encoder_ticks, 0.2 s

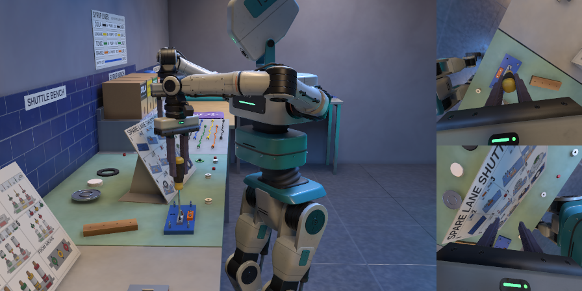R joints 124 44 -101 114 -63 92 -7, 380 -170 250, 0 1 -100, -97 26 0, 54. L joints 111 30 -105 86 -72 87 -30, 504 148 184, 0 1 -100, 99 10 0, 29. Torso joints 386. Base. Camera 1031 1238 565, -51 -83 -24, -85 52 -1
3455,2547,895,3339,1330,3091,1967,54,3306,2384,853,3031,1226,3041,1706,29,386,0,0,2048

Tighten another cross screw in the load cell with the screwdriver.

3455,2547,896,3339,1330,3091,1967,54,3309,2388,852,3037,1231,3037,1758,0,386,0,0,2048
